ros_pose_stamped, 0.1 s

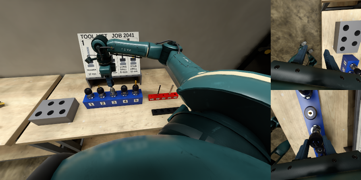R 496 -201 999, 0 0 -100, 83 -56 0, 40. L 493 266 1052, 0 0 -100, 64 -77 0, 50. Base. Head -40 46. Camera 91 -52 1346, 53 -45 -72, -64 -76 0
right_pose: {position: {x: 0.4964, y: -0.2010, z: 0.9990}, orientation: {x: -0.883, y: -0.470, z: 0.000, w: 0.001}}
right_gripper: {position: 0.0404}
left_pose: {position: {x: 0.4927, y: 0.2662, z: 1.0518}, orientation: {x: -0.940, y: -0.342, z: -0.001, w: 0.001}}
left_gripper: {position: 0.0499}
base: {forward: 0.0000, left: 0.0000, turn_left: 0.000}
head: {pan: -0.700, tilt: 0.798}

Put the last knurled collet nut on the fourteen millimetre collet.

right_pose: {position: {x: 0.4956, y: -0.2003, z: 0.9940}, orientation: {x: -0.882, y: -0.470, z: 0.000, w: 0.001}}
right_gripper: {position: 0.0304}
left_pose: {position: {x: 0.4926, y: 0.2663, z: 1.0518}, orientation: {x: -0.940, y: -0.342, z: -0.001, w: 0.000}}
head: {pan: -0.699, tilt: 0.798}
